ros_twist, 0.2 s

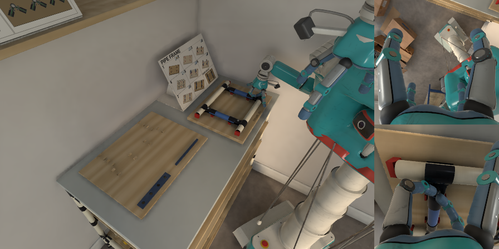R -41 -598 849, 3 -6 -100, 98 -17 4, 4, tips 0 -10 111, 94 0 110, 0 8 110, -96 0 108. L 417 -17 1390, 0 0 -100, 0 -100 0, 126, tips 0 73 123, 73 0 123, 0 -73 123, -73 0 123. Base. Camera 770 129 1616, -33 -64 -70, -89 45 0

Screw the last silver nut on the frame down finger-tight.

right_twist: {linear: {x: 0.001, y: 0.001, z: 0.028}, angular: {x: 0.03, y: -0.04, z: -0.61}}
right_gripper: {position: 0.008}
right_thumb: {thumb_x: 0.000, thumb_y: 0.000, thumb_z: 0.000}
right_index: {index_x: 0.000, index_y: 0.000, index_z: 0.000}
right_middle: {middle_x: 0.000, middle_y: 0.006, middle_z: 0.003}
right_ring: {ring_x: 0.000, ring_y: 0.000, ring_z: 0.000}
left_twist: {linear: {x: 0.000, y: 0.000, z: 0.000}, angular: {x: 0.00, y: 0.00, z: 0.00}}
left_gripper: {position: 0.126}
left_thumb: {thumb_x: 0.000, thumb_y: 0.000, thumb_z: 0.000}
left_index: {index_x: 0.000, index_y: 0.000, index_z: 0.000}
left_middle: {middle_x: 0.000, middle_y: 0.000, middle_z: 0.000}
left_ring: {ring_x: 0.000, ring_y: 0.000, ring_z: 0.000}
cmd_vel: {linear: {x: 0.000, y: 0.000}, angular: {z: 0.00}}
